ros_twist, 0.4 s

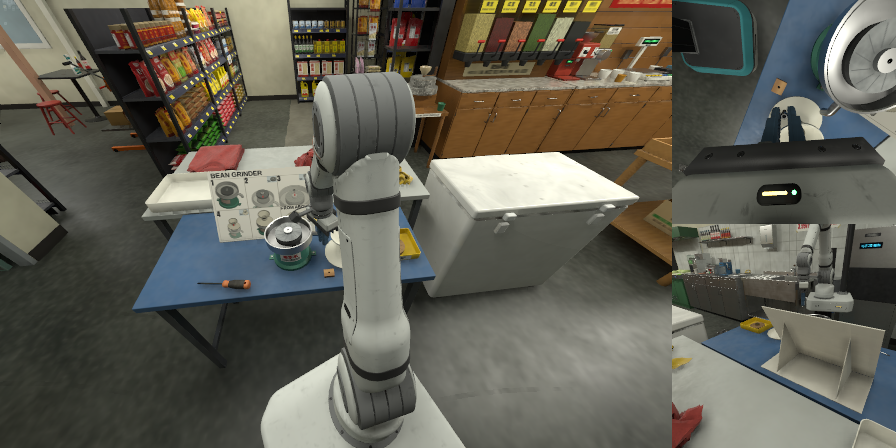R 481 -107 990, 0 -1 -100, 98 17 0, 10. Camera -4 110 1558, 64 -35 -68, -48 -88 0

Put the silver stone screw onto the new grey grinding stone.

twist: {linear: {x: 0.143, y: 0.082, z: 0.038}, angular: {x: 0.00, y: 0.00, z: 0.00}}
gripper: {position: 0.007}
